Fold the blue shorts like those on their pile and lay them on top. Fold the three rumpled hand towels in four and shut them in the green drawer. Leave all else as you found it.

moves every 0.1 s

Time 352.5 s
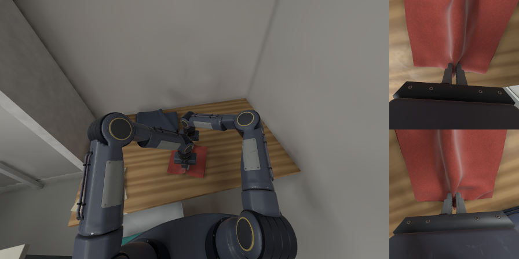C548 R498689388499600500401499510008e556600345 L493689349500600500600500490008e447576318 E488548

R500466499 L500466499
R501467499499502500500e503486496 L500467499500502500500e490485490
R501468498499504500500e503487496 L499468498500504500500e489487491
R501467497500504500500e503485496 L497467497500504500500
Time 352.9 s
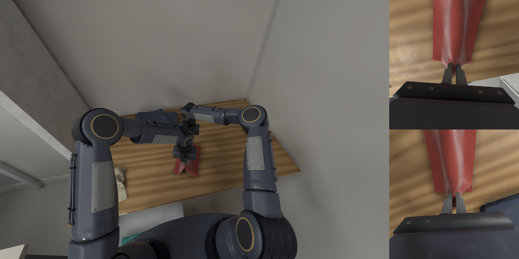C548 R498677388499600499401499513008e558593343 L493677349500600500599500487008e444569313 E488548

R501466496500504500500e503483495 L495467496500504500500
R502467495500505500500e503483494 L493468496500505500500
R502470494500507500500e503484494 L491470496500507500500
R501474492500511499500 L488473495500511500500
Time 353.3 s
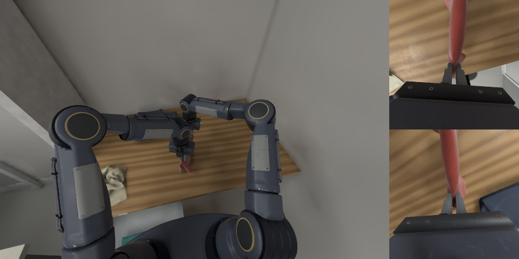C548 R499663386499600500402499522008e560585340 L490663347500600501598500478008e438562307 E488548

R498478490500515500500 L484479494500515500500
R496481488500517500500 L478482493499517500500
R495483486500517500500 L474484493500517500500
R494485483500516500500 L471484492500516500500
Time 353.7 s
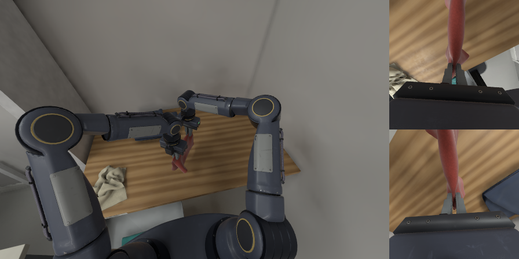C548 R497655381499600500410499544008e560578337 L481655345501600500590500456008e430558302 E488548

R493487482500515500500 L470487492500515501500
R492489481500516500500 L470489492500515501500
R491491479499517500500 L470491492500516500500
R491493478499517500500 L472493492500517500500
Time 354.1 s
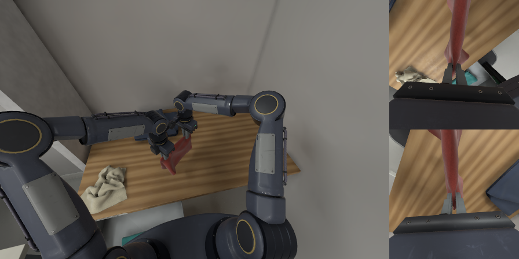C548 R494651373499600500422499563008e559572334 L468651342500600500578500437007e421555294 E488548

R491496479500517500500 L474496493500518500500
R491498480500518500500e496494496 L476499494499518500500
R491499480500518500500e495495497 L478500496500518500500
R492499480500518500500 L480500496500518501500
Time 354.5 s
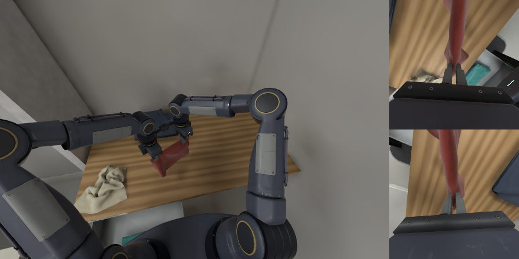C548 R490650365499600500441499580008e558569332 L459650341500600500559500419007e414554289 E488548

R492499479500518500500 L482499496500518501500e485504493
R491499478500518500500 L482499496500518500500e485505493
R489500478499519500500 L481500498500518500500
R489499478499518500500 L481499498500518500500
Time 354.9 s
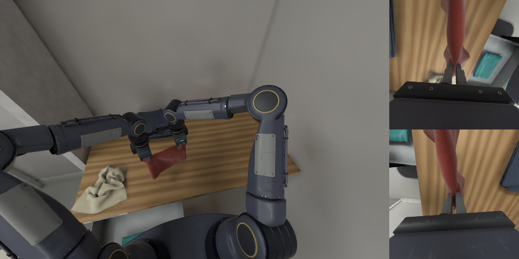C548 R486650356499600500463500593008e555565330 L451650340500600500537500407007e408555286 E488548

R489500478500518500500 L482500498500518500500
R488499476500518500500 L482499498500518500500
R488499476500518500500 L482499499500518500500
R487500476500518500500 L482499500500518500500
